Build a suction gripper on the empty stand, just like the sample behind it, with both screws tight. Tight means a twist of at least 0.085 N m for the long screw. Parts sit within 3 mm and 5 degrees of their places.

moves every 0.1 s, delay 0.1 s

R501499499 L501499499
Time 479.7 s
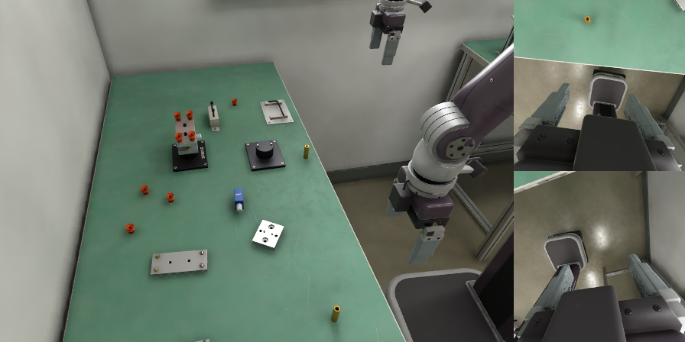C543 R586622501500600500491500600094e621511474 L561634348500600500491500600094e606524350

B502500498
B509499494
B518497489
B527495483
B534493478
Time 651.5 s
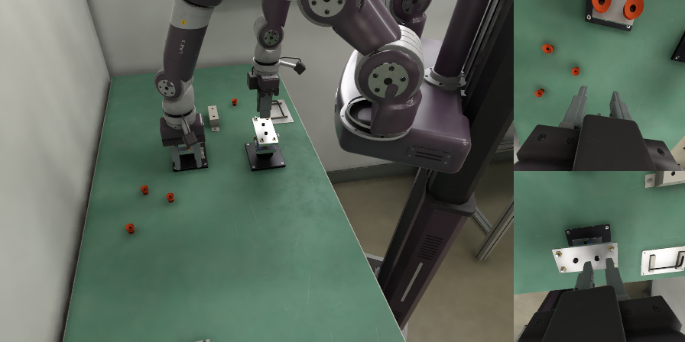C543 R501648466495600499474499597022e528525470 L454652418500600500598500518039e487534408

R507500522501484505500e507500517 Le497499501
R507501522501484505500e516504517 Le496499501
R507502523501484505500
R507501523502484505500
R508501522502483505503
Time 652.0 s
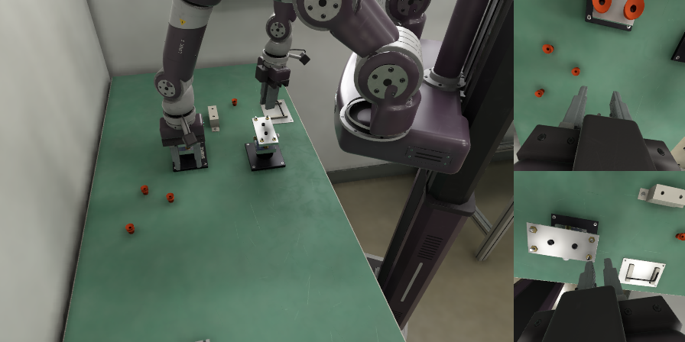C543 R504648478486599498448494585017e536526479 L454652418500600500598500518039e487533408

R509502522503484505500
R509502522503484505495
R509502523503484505500
R509504523503484506500e523512509 Le499500500
R508506522504484506500e511508510
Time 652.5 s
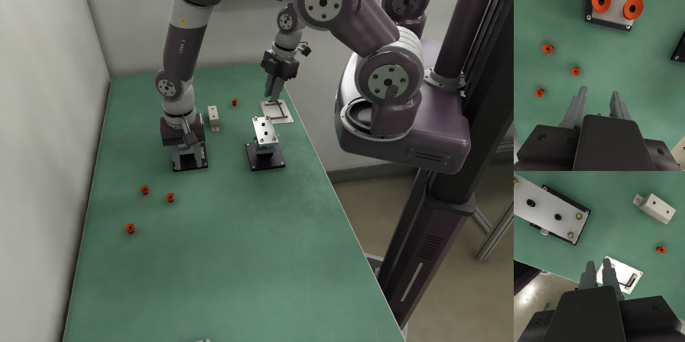C543 R508649490477597496426485566014e554532485 L454652418500600500598500518039e487533408

R508507521504485505500e502505511
R508508520504485505500e499504513
R508508520504485505500e497504514
R506505513504490503500
hold
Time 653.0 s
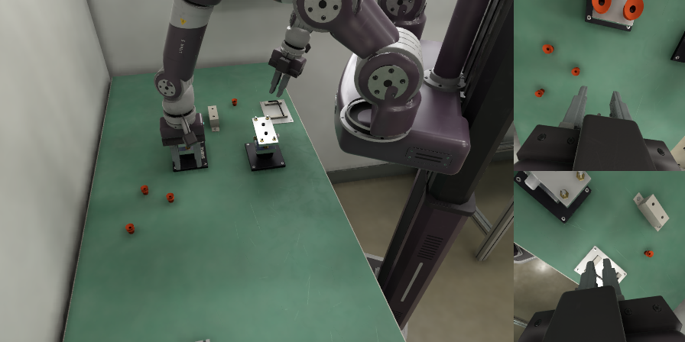C543 R512653501469595494413474542014e557536491 L454652418500600500598500518039e487533408

hold
hold
hold
hold
R501499501
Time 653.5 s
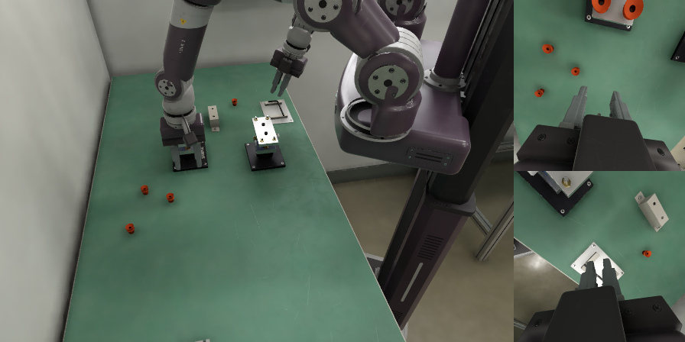C543 R512654502468595495412472538014e557536492 L454652418500600500598500518039e487533408

R503500503
R507502506502499498500
R512504511504498495500
R516506516506497494500
R519507522508497493500
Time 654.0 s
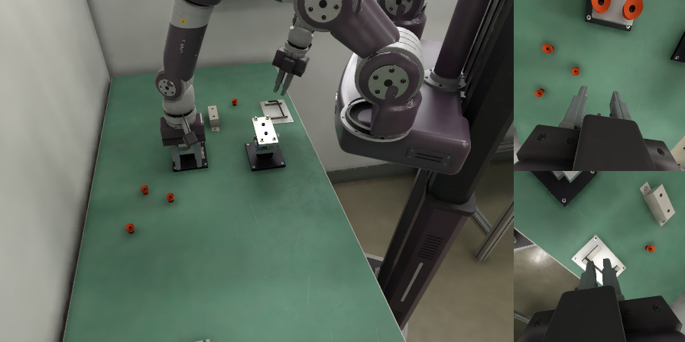C543 R516655506473596498410475535014e556536493 L454652418500600500598500518039e487533408

R521507526509496492500
R522507529510495492500
R521506532511493494500
R518505533511492495500e499504513
R514505532511491497500e500505513
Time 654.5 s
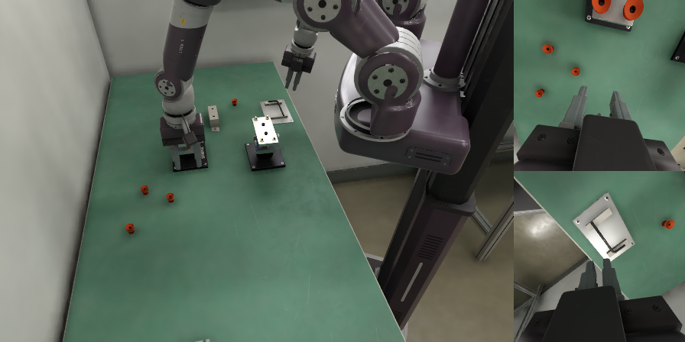C543 R526659521484598512404482522014e554536500 L454652418500600500598500518039e487533408

R508504530510490500500e497505516
R504504524508490503500e486502528 Le500500501
R499505517505489506500e486502531 Le501500500
R495507509501488508500e493506527 Le502501500
R494505503499489509500
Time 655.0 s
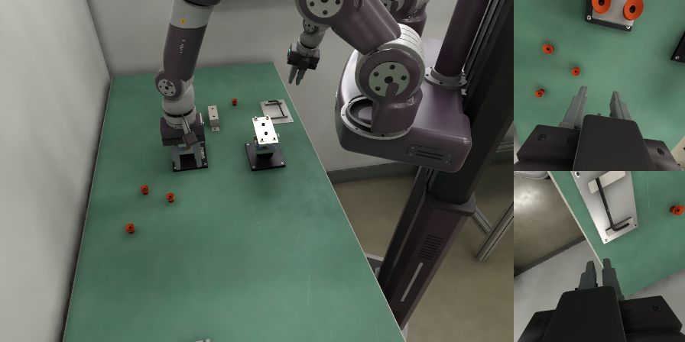C543 R528662534477595521403476501014e551538512 L454652418500600500598500518039e487533408

R494504496496489509500
R493503490494490510500
R494502485492491510500
R496501483491492509500
R497500483491493508500
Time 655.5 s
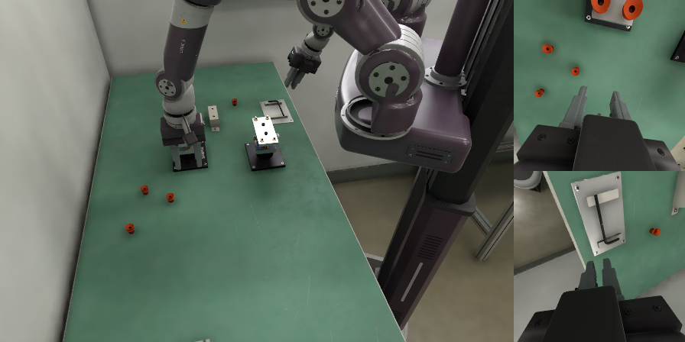C543 R525664530459591506409460487014e552542522 L454652418500600500598500518039e487534408

R499499484492494506500
R500499486493495505500
R501499490495497503500
R501499495
hold
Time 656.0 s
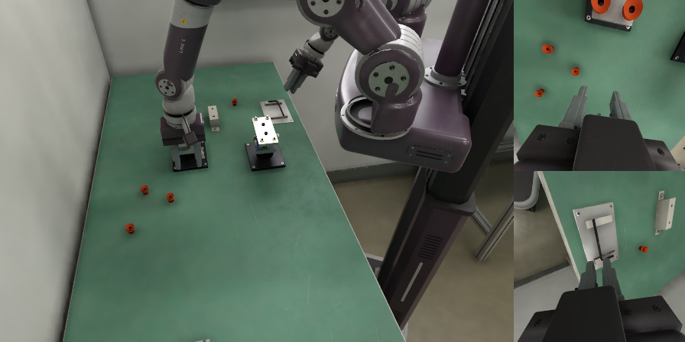C543 R524664523451587492414450485014e553544528 L454652418500600500598500518039e487534408

hold
hold
R498502499
R496506499500500500503
R494510498
R492513497500500500495
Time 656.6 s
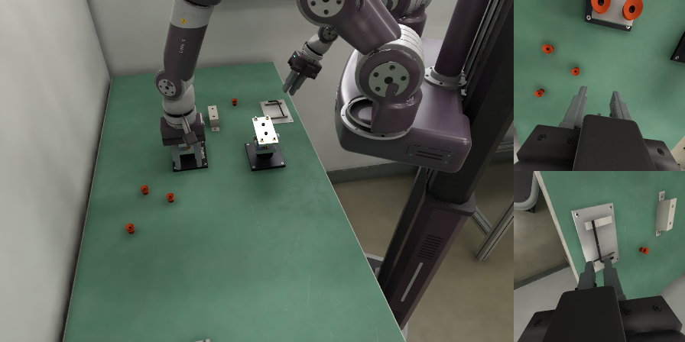C543 R522666523451587491414450485017e552546528 L454652418500600500598500518039e487534408

R491515498
R492515498500500501494
R493512498
R495510498
R497507498
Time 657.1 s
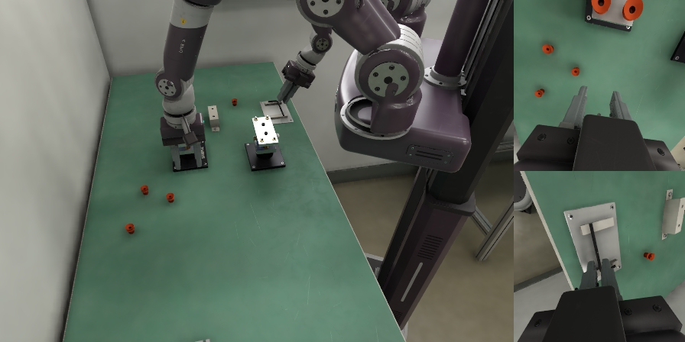C543 R518674522451586491415450485011e547554528 L454652418500600500598500518039e487534408

R498505498
hold
R500500500
hold
hold
R501500499
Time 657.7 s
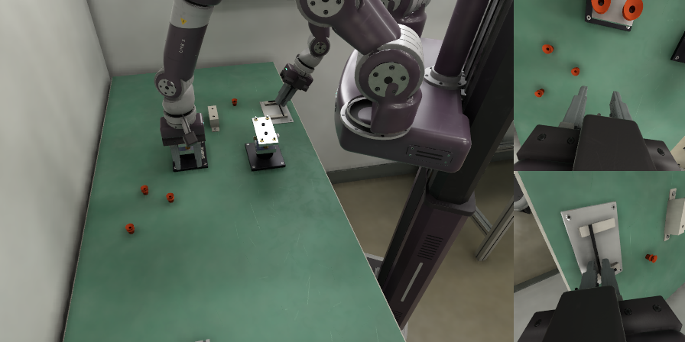C543 R517676522451586491415450485011e546557527 L454652418500600500598500518039e487534408

R500501499
R500502499
R500501499
R499502499
R499502499
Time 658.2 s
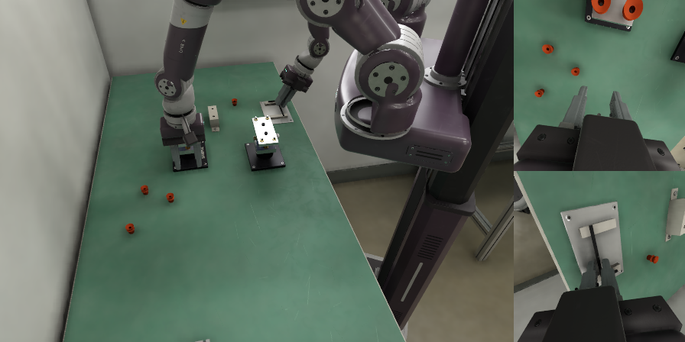C543 R516677522451586491415450485011e545558527 L454652418500600500598500518039e487534408

R499502499
R500502499
hold
hold
R501500499500500500489
